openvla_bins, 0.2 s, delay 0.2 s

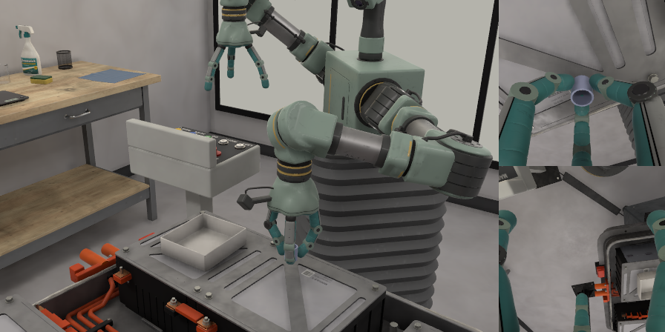R -37 -218 1395, 0 93 38, 16 37 -91, 142, tips 0 -82 147, 71 41 147, -71 41 147. L 77 156 1000, 0 93 38, -77 -24 60, 19, tips 0 18 147, 15 -9 146, -15 -8 146. Camera 681, 0 -93 -38

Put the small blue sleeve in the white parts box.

128 128 128 128 128 128 255 128 128 128 128 128 128 128 128 128 116 115 131 128 141 133 8 128 128 127 127 128 127 128 128 128
